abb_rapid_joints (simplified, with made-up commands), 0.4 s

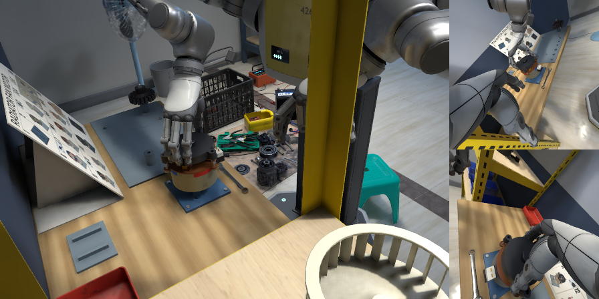R joints 109 43 -94 112 -109 55 -107, 525 35 124, 0 -2 -100, 87 50 -1, 97, tips 9 -7 134, 25 105 136, 6 108 135, -11 106 132. L joints 117 107 -117 130 -65 43 162, 411 268 187, -1 0 -100, -61 79 0, 104, tips 9 10 133, 26 -112 134, 7 -112 135, -11 -43 71. Torso joints 660. Base. Camera 901 583 553, -53 -63 -56, -72 69 -8
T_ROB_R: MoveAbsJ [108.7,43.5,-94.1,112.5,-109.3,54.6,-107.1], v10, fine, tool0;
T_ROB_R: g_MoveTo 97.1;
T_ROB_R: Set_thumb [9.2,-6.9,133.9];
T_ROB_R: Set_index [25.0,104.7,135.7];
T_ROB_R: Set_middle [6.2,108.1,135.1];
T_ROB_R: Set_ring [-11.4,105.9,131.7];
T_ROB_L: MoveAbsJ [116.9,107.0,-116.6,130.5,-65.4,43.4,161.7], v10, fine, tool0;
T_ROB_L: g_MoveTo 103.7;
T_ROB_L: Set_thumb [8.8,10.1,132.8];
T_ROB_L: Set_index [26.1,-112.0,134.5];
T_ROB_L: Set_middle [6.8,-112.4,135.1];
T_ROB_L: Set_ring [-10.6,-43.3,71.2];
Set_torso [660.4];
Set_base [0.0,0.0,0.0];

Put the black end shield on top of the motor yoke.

T_ROB_R: MoveAbsJ [108.5,43.4,-94.2,112.6,-109.6,54.6,-106.8], v10, fine, tool0;
T_ROB_R: g_MoveTo 82.2;
T_ROB_R: Set_thumb [9.2,24.1,136.9];
T_ROB_R: Set_index [22.6,89.5,137.1];
T_ROB_R: Set_middle [7.2,97.1,135.3];
T_ROB_R: Set_ring [-10.4,102.9,131.7];
T_ROB_L: g_MoveTo 103.1;
T_ROB_L: Set_thumb [8.4,10.3,133.4];
T_ROB_L: Set_index [26.1,-112.1,134.5];
T_ROB_L: Set_middle [7.2,-113.2,135.5];
T_ROB_L: Set_ring [-10.6,-43.3,71.3];
Set_base [0.0,0.2,0.0];
